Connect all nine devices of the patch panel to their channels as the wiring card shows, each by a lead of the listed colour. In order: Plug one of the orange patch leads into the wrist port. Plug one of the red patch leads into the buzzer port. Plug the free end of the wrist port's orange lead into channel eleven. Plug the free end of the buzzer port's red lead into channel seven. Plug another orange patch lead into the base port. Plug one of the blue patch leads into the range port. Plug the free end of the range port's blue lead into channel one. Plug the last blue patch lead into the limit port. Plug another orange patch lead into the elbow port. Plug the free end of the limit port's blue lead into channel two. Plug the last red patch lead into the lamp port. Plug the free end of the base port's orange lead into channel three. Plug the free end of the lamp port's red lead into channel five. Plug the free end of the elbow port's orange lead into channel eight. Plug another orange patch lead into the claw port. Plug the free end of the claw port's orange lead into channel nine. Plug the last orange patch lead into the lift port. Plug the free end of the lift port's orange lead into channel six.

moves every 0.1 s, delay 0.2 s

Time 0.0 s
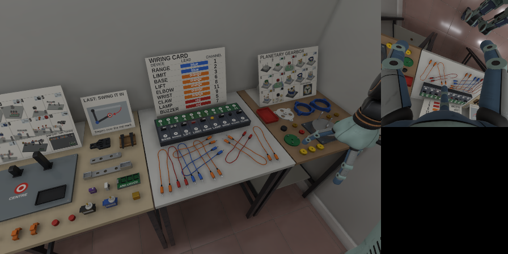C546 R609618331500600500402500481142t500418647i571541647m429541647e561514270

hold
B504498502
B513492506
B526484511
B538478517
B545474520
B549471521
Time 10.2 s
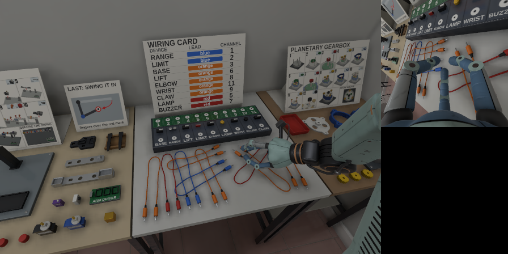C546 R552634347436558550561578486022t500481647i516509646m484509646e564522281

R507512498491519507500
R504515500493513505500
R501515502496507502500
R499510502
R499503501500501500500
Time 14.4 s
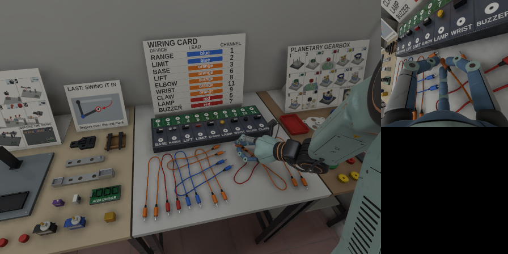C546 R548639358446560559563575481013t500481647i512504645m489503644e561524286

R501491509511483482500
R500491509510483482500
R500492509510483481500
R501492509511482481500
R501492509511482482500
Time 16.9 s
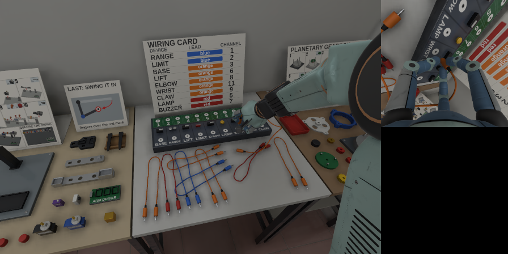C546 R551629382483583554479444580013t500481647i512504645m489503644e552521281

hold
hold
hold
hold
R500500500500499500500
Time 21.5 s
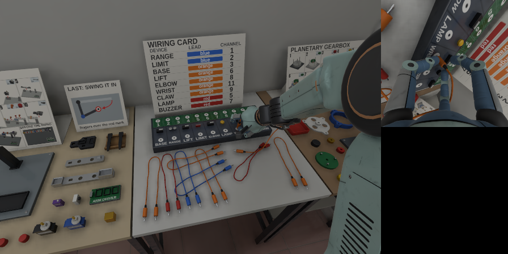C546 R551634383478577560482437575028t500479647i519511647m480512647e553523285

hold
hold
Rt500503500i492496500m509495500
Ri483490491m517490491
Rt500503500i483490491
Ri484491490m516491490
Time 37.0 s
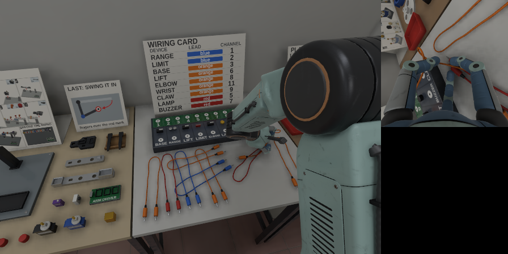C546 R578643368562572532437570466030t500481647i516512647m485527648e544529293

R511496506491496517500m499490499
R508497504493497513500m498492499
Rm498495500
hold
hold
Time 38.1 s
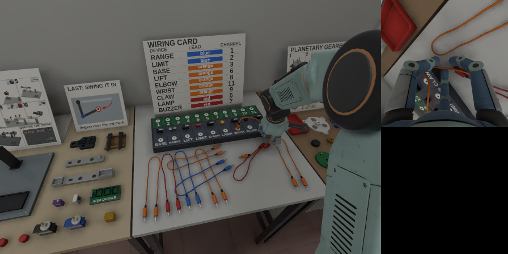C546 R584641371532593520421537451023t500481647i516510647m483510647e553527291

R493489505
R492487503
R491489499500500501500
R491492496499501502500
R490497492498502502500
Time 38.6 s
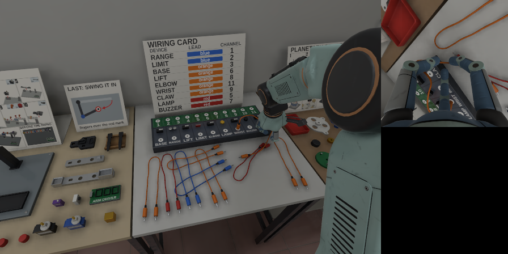C546 R580636373532593520421537451022t500481647i516510647m483510647e552526290

R489502489498502502500
R489506486499502503500
R490508485498503504500
R491508487498503503500
R493506490499502502500
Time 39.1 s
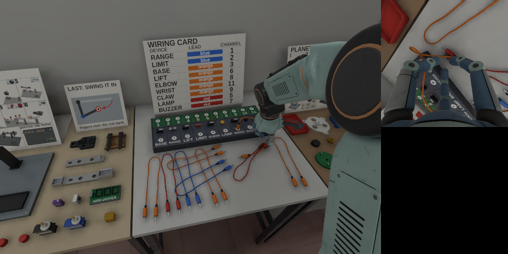C546 R575636367528595517418533453022t500481647i516510647m483510647e550524287

R496503494
R499500498499500501500
R500500500
hold
hold
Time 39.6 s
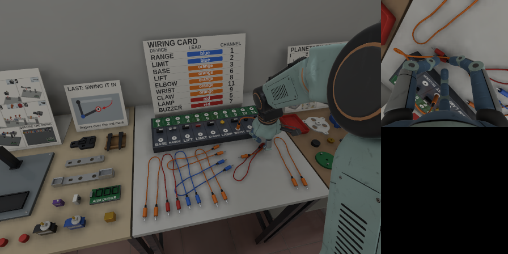C546 R572638363526596514416529455022t500481647i516510647m483510647e550524286

hold
R506495495501500498500
R513490491502499497500
R519490491502498496500
R523493496503499495500
R525500504503499495500
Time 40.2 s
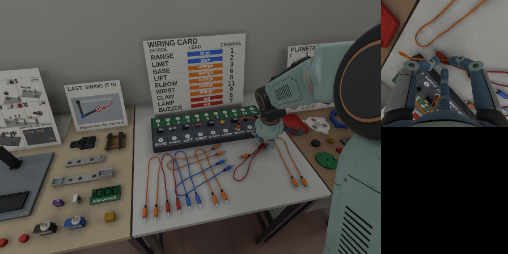C546 R575636361528595515417532455022t500481647i516510647m483510647e550522283

R524506511502500496500
R519513515501500497500
R513517515501500498500
R505518514
R497517511
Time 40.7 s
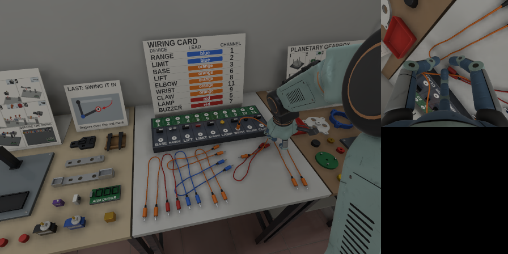C546 R587638364534592519420539455022t500481647i516510647m483510647e553524286

R494513510
R492509507
R492506503
R491505500
R491503497
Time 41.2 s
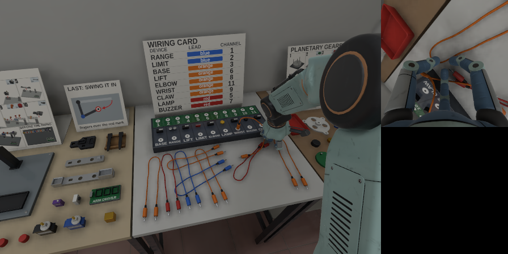C546 R587646370535592520420540455022t500481647i516510647m483510647e554529293

R491502496
R492502495
R493502496
R496501498i501501501
R499501499i501502501
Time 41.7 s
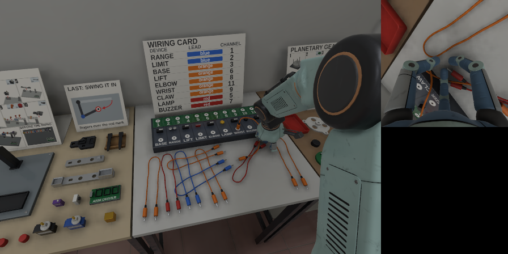C546 R582647369535591520420540455021t500481647i516508646m484508646e552529293

Ri502502501
Ri502503501m499503501
hold
Ri502503502
Ri502504502m499504501
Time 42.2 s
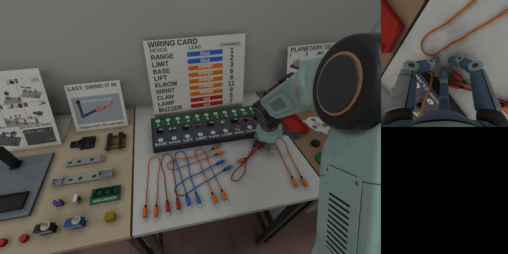C546 R581647368535591520420540455020t500481646i515508646m484508646e551529293

Ri503504502
hold
Rm499504501
hold
Ri504505502
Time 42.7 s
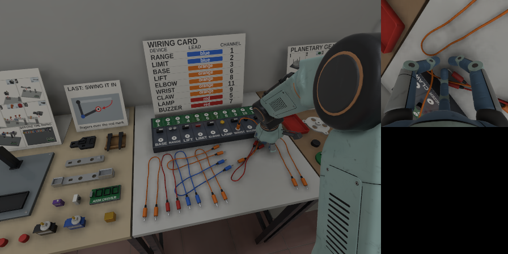C546 R581647368535591520420540455021t500481646i515508646m484509646e551529293

hold
hold
Rm498504502
Ri504505502
hold
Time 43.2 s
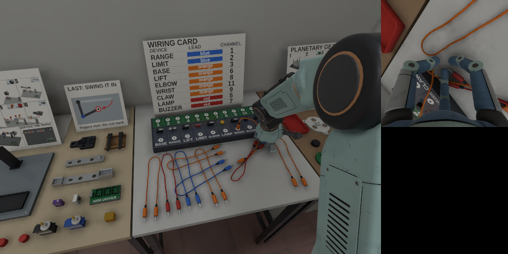C546 R581647368535591520420540455021t500481646i516509646m484510646e551529293

R496502499500504499500
R490502498500512500500
R487502497500513500500
R489502497500507500500m497503501
R492503497
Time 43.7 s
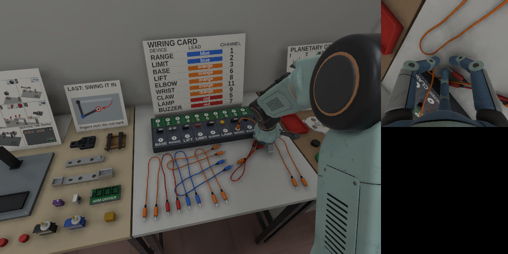C546 R579647368537591518417541462022t500481646i517509647m484510647e550529294

R494503497
R496503498499500500500
Ri502506502
hold
hold
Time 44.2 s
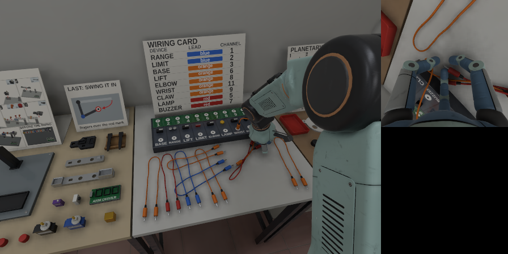C546 R575647367538591515415541467022t500481646i517509647m483509647e548529294

R499501503500491500500m498504501
R497499506500483500500i501507502
R495499504500487500500
R494501499m500500501
R493502496i499503500m501498499
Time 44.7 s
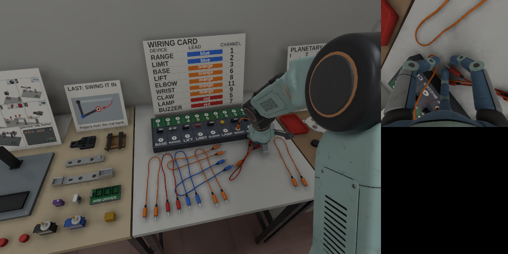C546 R574646368536591520421541455026t500481646i518512648m482512647e549528293

R493503495i500503500m502498499
R496503497i500503500m502498499
R499504499i501503501
Ri501503501
hold
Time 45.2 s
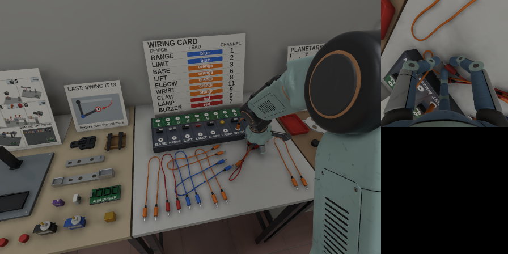C546 R571647367535591521422541453022t500481646i516511646m484508646e548527291

Ri502503502m500502501
Rm499503501
hold
hold
Ri486491494m515493493
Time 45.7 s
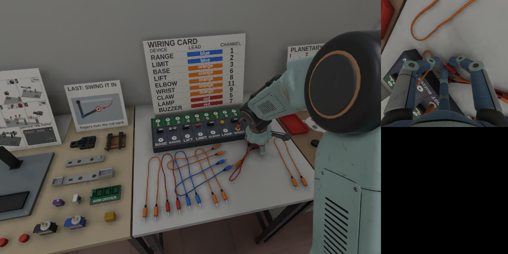C546 R571647367535591521422541453021t500481646i516510646m484508646e548528292

Ri486491493m517492491
Ri488492494m514492492
Ri490497495m510498495
Ri490500496m508501497
Rm508502497
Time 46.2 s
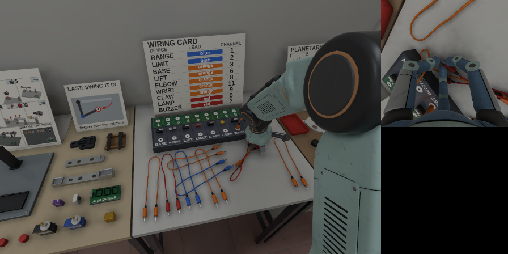C546 R571648367535591521422541453012t500481646i512503644m490501643e548528292

hold
hold
hold
R502498497
R504496494
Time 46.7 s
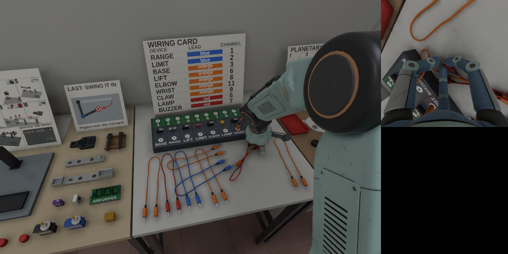C546 R571648367535591521422541453012t500481646i512504644m490502643e548528292

R507496490500501500500
R509497486500502500500
R510498482500503500500
R510499479500503500500
R511500478499503500500
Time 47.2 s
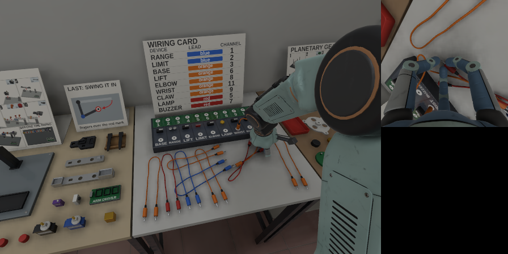C546 R574646361535591521421541455012t500481646i511505645m490503644e549525288

R511500479500503500500
R510502484500503500500
R509503489
R508503494
R506503498
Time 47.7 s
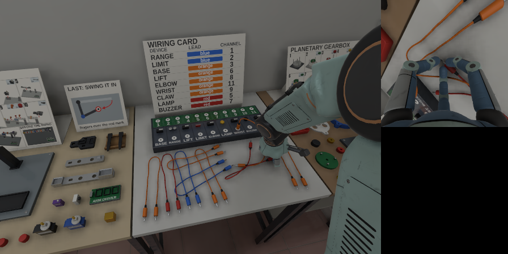C546 R580646351536591519418541459012t500481646i511505644m490503644e550522283

hold
hold
hold
hold
Rt500498500i508506502m491508503
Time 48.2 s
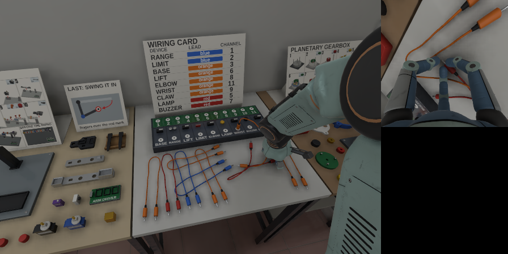C546 R582647350536591518418541459012t500481646i511505644m490503644e551522283

Ri510507502m490510503
Ri511508503m489511504
Ri506504502m494505502
hold
hold
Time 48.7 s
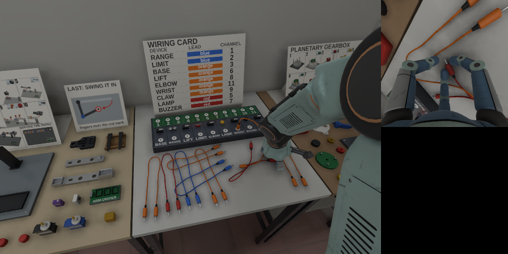C546 R582647350536591518418541459025t500479646i518510646m483510646e551522283

R500501500i503503502
R499496499500501499500m497503502
R497492498501501497500
R490490496503502492500i500500501m500500501
R484492493506504486500i498498499m502498499
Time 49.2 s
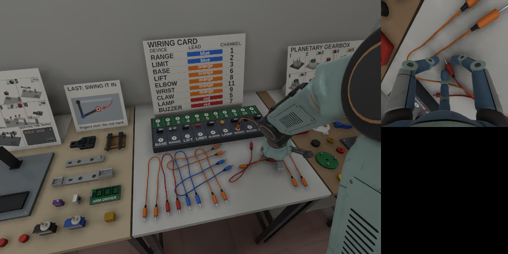C546 R581646349538591518418542460030t500479646i520512647m480512647e551521282

R477496491508506481500
R472498491510507477500
R474499492510506478500
R479500493508505482500i499500500
R488501495505503489500
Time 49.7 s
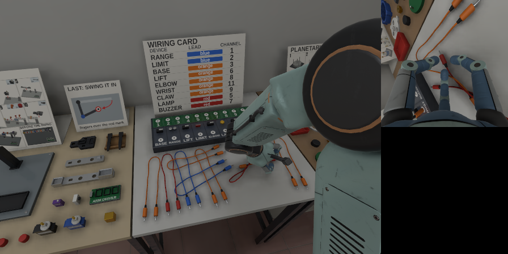C546 R571642345566571524434570474027t500479646i519511647m481511647e542522283

R496501498
hold
hold
hold
R508502508500510502500t500502500i497498499m503498499
R515503515499520503500t500506497i491495496m509495496
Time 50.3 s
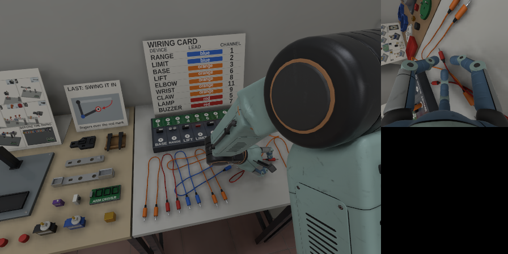C546 R567642344576560526443580481027t500479646i518511647m481511647e535527288

R518504518499523504500t500503499i496497498m504498498
R518505517499522504500t500507497i492495496m508495496
R513507510499514502500t500499501i501500501m499501501
R508510503t500503499i496498499m504498499
R504509500t500496502i506504503m495503503
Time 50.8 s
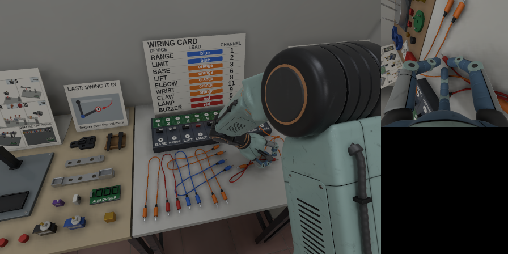C546 R574644350576564501436576499014t500484645i512507644m487507644e538534297

R502507500
R501505500t500496502i506504503m494504503
R500503500i504503502m495504502
Ri504505503
Ri505506503m495506503
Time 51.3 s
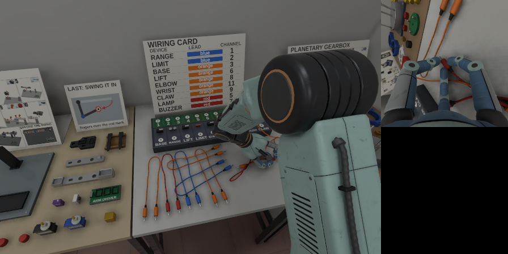C546 R577647351576565497435576502017t500482646i514507645m486507645e538537301

Rm495506503
Ri506507503m494507503
Ri506508503
Ri507508503m494508503
Ri507509503m494509503
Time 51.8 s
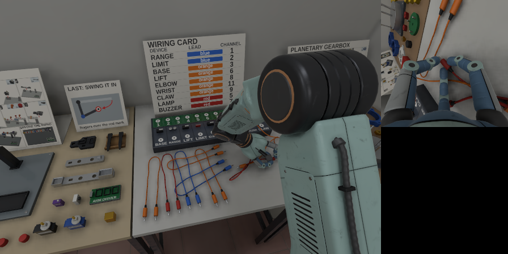C546 R576647351576565497435576502018t500481647i514506645m485506645e538537301

Ri507509504
R501503500500500500500i507510504m493509504
Rm493510504
Ri507510504
Ri507511504
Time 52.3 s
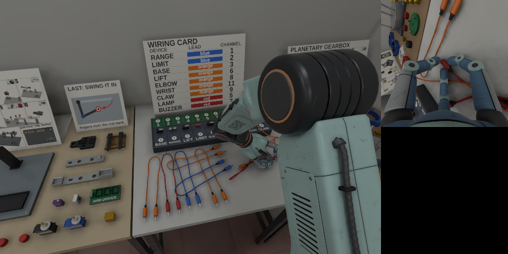C546 R577647351576564497436576502019t500481647i515507646m485507646e538537301

R500504500i508511504m493510503
hold
Ri508512504m493511503
hold
Ri494498501m507498501
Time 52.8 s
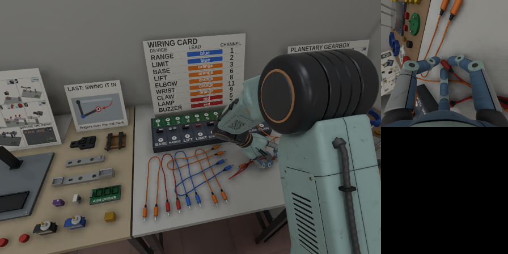C546 R576647351576564497436576502020t500481647i515508646m484508646e538537301

Ri484492491m516492491
Rm516492491
Ri488496493m512496493
Ri489500496m510501496
Rm510502497
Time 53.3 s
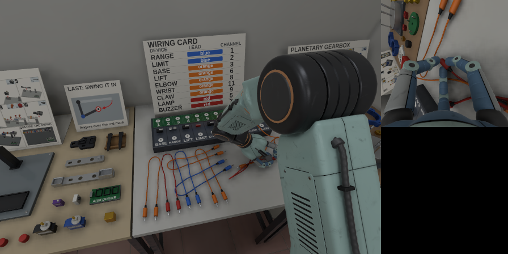C546 R576648351576565497435576502013t500481647i512502644m488502644e538537301

Ri489501496
hold
hold
hold
R500494500500501501500
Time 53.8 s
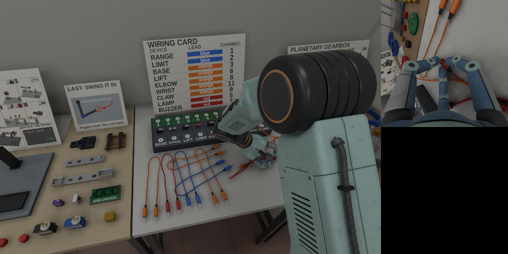C546 R577648351576565497435576502013t500481647i511503645m488503645e538537301

R500488501500502502500
R500485503501504506500
R499486505503508511500
R498489508504512516500
R498491511505514520500
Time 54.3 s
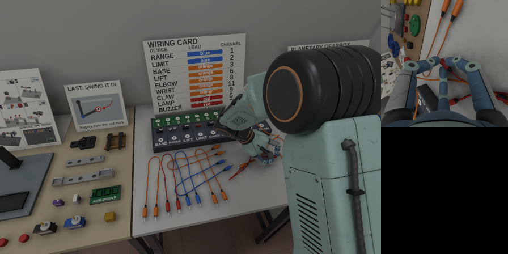C546 R576644351573568495432573505013t500481647i511504645m488504645e540534298

R498493511507514523500
R498493511508514523500
R498493511508513523500
R498493511509513524500
R498493511511512523500
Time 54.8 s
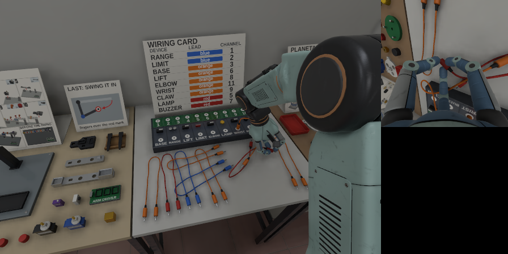C546 R574640356541591490415542532013t500481647i511504645m488504645e548529293

R497493511512512522500
R497493511512513521500
R497494511513513521500
R496493512515513520500
R495493512515514519500
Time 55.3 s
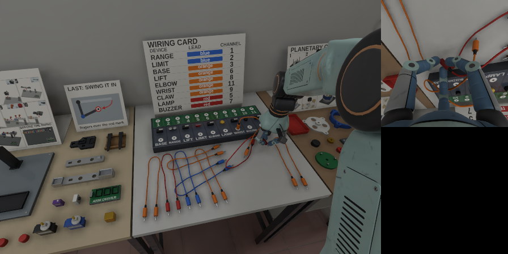C546 R572636363500600506418497557013t500481647i511504645m488504645e555525288

R495493513516516518500
R495493514516517516500
R493492514517517513500
R492491516517519512500
R491491517516521510500
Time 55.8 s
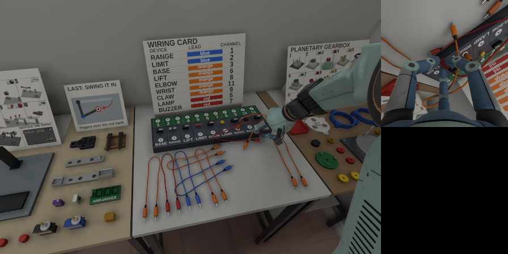C546 R569631372474589538445454569013t500481647i511504645m488504645e559522283

R491491518514522508500
R492497515511518506500
R493505512508514503500
R496511507504509502500
R499514502502504501500
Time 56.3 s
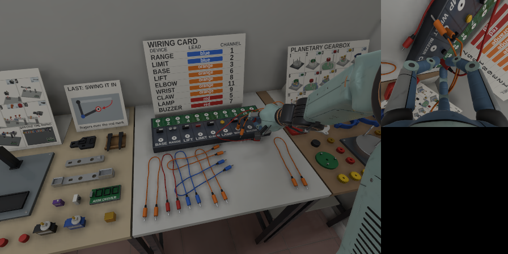C546 R565627382481570569480428567013t500481647i511504645m488504645e556521281

R500509501
hold
hold
hold
hold
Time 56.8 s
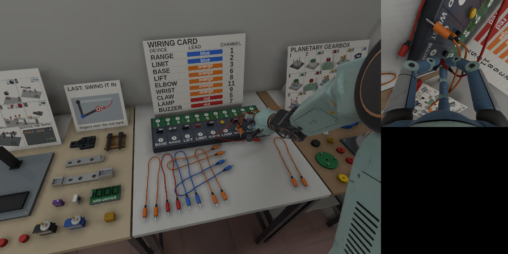C546 R564631384486567573486425565013t500481647i511504645m488504645e556523284

hold
R500504500499500503500
R501507500497500505500
R501507500498500504500
R501505500
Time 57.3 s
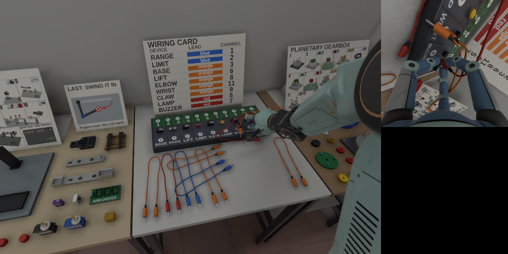C546 R564632384485567573487425565013t500481647i511504645m488504645e556523285

R500503500
R500503501
R500504501
R500504500
hold
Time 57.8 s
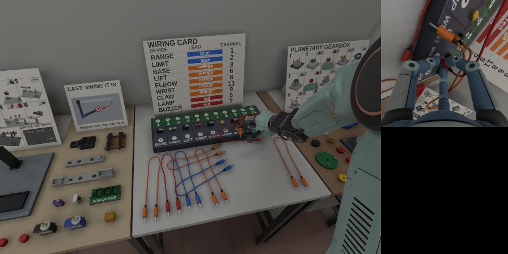C546 R565635384483567572490426567013t500481647i511504645m488504645e557524287

hold
hold
hold
R499502500498500499500
R499502500495500498500
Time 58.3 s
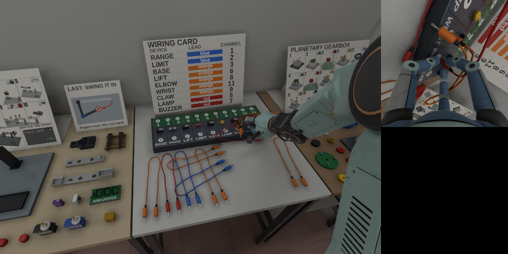C546 R565636384483567572490426567014t500481647i511504645m488505645e557525287

R499502500492500498500
R500502500492500498500
R501504500495500499500
R501506500
hold
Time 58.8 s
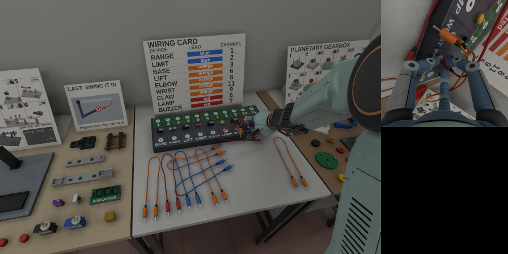C546 R564636384485575565488433574014t500481647i511505645m488507646e556524287

R500504500
Rt500498501i489498495
R500503501t500497501i488496494
hold
hold
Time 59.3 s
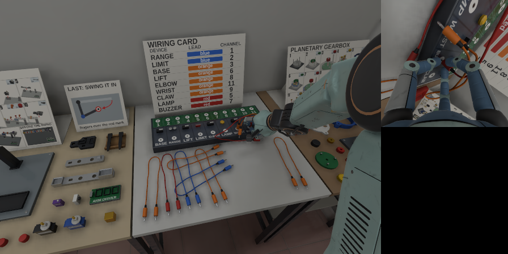C546 R564637384485575564488434574012t500483646i511504645m488507646e556525288

R500501501t500496501i508508502m493504501
R500499501t500495502i510509503m492504502
R500494503t500495502i511511503m491505501
R500489505t500495502i508507502m495502501
R500490504t500499500m500500499
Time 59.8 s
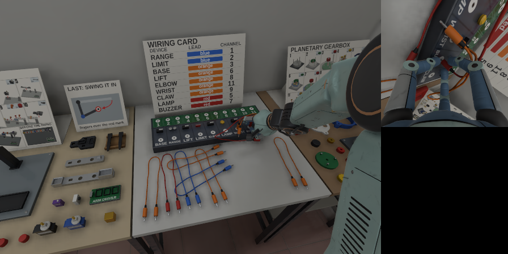C546 R564637384485575564488434574023t500481646i516509646m483510647e556525287

R500494501
Rt500502499i500501500m502499500
Ri499500500
Ri498499500
Ri498498500m501500500
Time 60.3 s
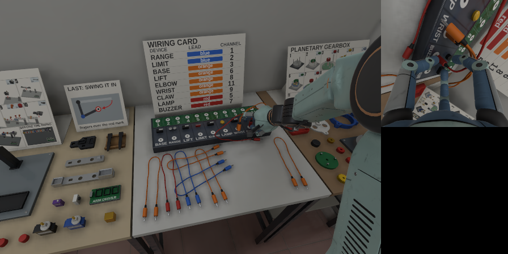C546 R564633385485575564488434574030t500479647i522514647m481511646e556524286

Ri498498499
Ri498498499
hold
hold
hold
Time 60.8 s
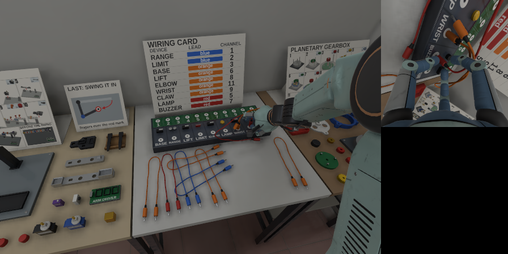C546 R564633385485575564488434574026t500480646i519511647m482511647e556524286

Ri499500500
hold
hold
hold
hold
